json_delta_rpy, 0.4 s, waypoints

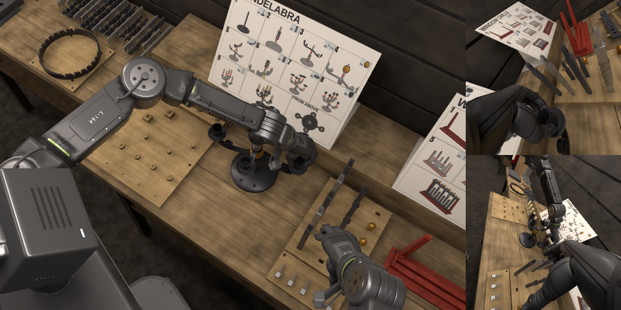R 472 -226 324, 0 0 -100, 44 90 0, 81, tips 13 -10 103, 18 89 104, 3 89 105, -11 90 102, -24 88 86. L 641 20 154, -1 2 -100, -87 50 2, 22, tips 14 -23 104, 20 -57 105, 4 -57 104, -9 -34 49, -18 -34 44. Base. Camera 188 -290 1190, 28 37 -89, 80 -59 1

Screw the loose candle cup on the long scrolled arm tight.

{"right": {"position": {"x": -0.7, "y": 0.1, "z": 0.4}}, "left": {"position": {"x": 0.8, "y": 0.0, "z": 0.5}, "rotation": {"roll": -1.0, "pitch": -0.3, "yaw": -46.5}, "grip": 0.08, "thumb": {"thumb_x": 1.1, "thumb_y": -28.9, "thumb_z": -12.0}, "index": {"index_x": -1.9, "index_y": 15.7, "index_z": -5.0}, "middle": {"middle_x": 0.9, "middle_y": 13.6, "middle_z": -5.6}, "ring": {"ring_x": 0.2, "ring_y": -1.4, "ring_z": -1.2}, "little": {"little_x": 0.3, "little_y": -0.5, "little_z": -0.5}}, "base": {"forward": -0.1, "left": 0.0, "turn_left": 0.0}}
